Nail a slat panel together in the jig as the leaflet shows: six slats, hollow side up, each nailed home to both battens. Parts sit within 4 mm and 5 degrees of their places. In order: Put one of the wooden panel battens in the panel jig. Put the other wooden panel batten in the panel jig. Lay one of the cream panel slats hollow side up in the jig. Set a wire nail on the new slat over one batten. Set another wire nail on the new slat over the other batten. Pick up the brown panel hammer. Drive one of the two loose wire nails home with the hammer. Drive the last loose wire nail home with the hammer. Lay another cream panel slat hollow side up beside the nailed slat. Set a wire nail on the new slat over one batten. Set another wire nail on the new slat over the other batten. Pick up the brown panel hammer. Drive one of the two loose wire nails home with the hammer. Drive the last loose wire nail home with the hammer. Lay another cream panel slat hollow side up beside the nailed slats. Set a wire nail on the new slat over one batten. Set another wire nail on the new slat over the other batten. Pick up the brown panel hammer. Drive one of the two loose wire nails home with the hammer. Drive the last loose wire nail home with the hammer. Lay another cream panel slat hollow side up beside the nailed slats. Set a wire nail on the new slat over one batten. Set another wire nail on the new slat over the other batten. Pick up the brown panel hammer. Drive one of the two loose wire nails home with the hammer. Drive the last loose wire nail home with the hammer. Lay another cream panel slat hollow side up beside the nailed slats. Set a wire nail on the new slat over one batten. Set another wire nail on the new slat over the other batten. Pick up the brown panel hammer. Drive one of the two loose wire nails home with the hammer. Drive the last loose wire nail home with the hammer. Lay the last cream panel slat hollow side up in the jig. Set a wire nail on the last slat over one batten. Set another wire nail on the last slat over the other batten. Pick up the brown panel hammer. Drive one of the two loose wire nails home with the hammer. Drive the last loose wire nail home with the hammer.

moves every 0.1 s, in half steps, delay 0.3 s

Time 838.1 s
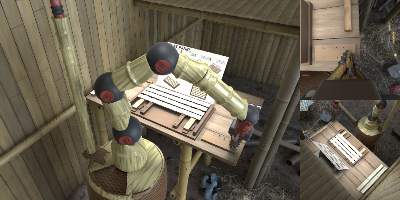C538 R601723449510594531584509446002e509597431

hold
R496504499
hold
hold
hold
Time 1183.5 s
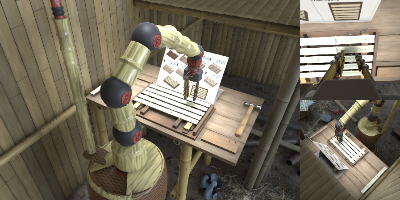C538 R554709530501600500584499445037e496590459

R396502542
R396502542
R396500542
R396500542
R396500542
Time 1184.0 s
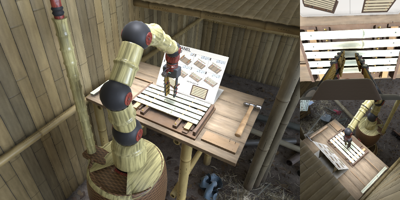C538 R527710541501600500584499445037e487589459

R396502542
R395502543
R395502543
R397500545501500501500
R398500543
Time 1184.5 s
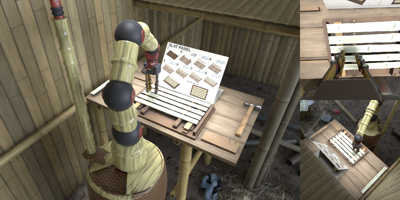C538 R500711552501600500584499445037e481589463

R395500543
R395500543
R395500543
R396500542
R396500542
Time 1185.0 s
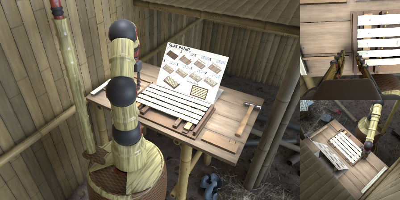C538 R475711562501600500584499445037e474591471

R395500543
R395502543
R395502543
R395500543
R396500542501502501500
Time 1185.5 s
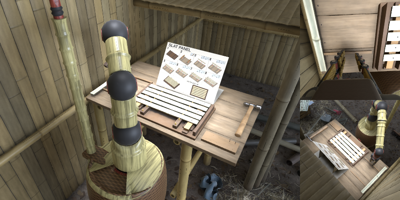C538 R445713575501600500584499445037e464595481

R402500539
R423500530
R447498520
R475496510
R492496501
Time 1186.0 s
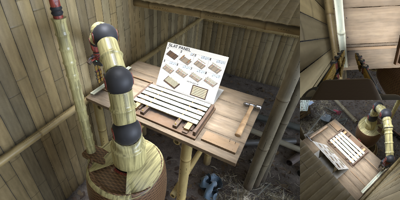C538 R418714586501600500583499444037e452602493

Re499528504
Re499528504
Re498524506
Re496518507
Re496518507
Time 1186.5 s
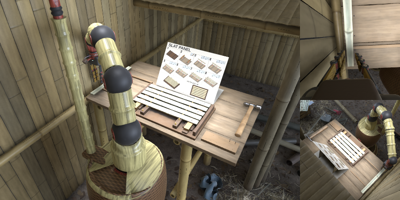C538 R413714588500600500583500444037e449605496

Re496518507
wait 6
R508500509
R519504524
R533508548
R541512563500498500500
R548514572
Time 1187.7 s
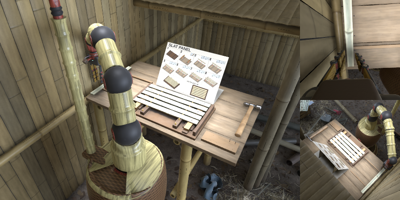C538 R413714588500600500583500444037e449606496

R550516571500500500500
R545518564
R537522552
R526522537
R518518522
